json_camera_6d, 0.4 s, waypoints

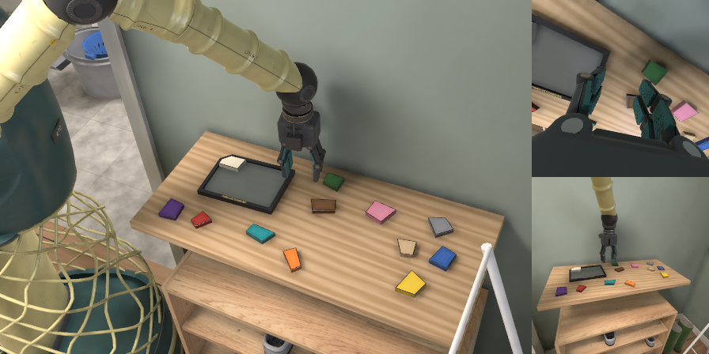R 82 -22 1434, 10 70 70, 95 14 -27, 57. Base. Camera 1076, -10 -70 -71
{"arm": {"position": [0.082, -0.022, 1.434], "rotation": [0.287, -0.697, 0.657, 0.953, 0.140, -0.268], "gripper": 0.057}, "base": [0.000, 0.000, 0.000]}

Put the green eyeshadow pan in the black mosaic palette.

{"arm": {"position": [0.142, -0.013, 1.447], "rotation": [0.502, -0.650, 0.571, 0.859, 0.301, -0.414], "gripper": 0.057}, "base": [0.000, 0.000, 0.000]}
